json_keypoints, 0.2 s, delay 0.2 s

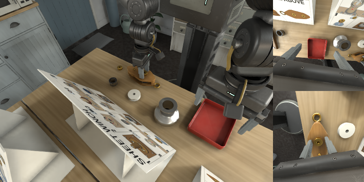R 450 17 56, 0 0 -100, 95 32 0, 42. L 525 372 192, 0 0 -100, 0 -100 0, 110. Base. Camera 795 387 546, -39 -50 -78, -73 68 -8
{"right": {"points": [449.4, 17.0, 176.3, 420.6, 6.9, 56.1, 479.5, 26.8, 56.4]}, "left": {"points": [524.9, 371.6, 312.5, 524.9, 306.6, 192.5, 524.9, 436.6, 192.5]}, "base": [0.0, 0.0, 0.000]}

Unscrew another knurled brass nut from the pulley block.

{"right": {"points": [449.1, 18.2, 177.5, 423.1, 34.3, 57.4, 475.8, 1.5, 57.6]}, "left": {"points": [524.5, 371.8, 312.5, 524.5, 306.8, 192.5, 524.5, 436.8, 192.5]}}
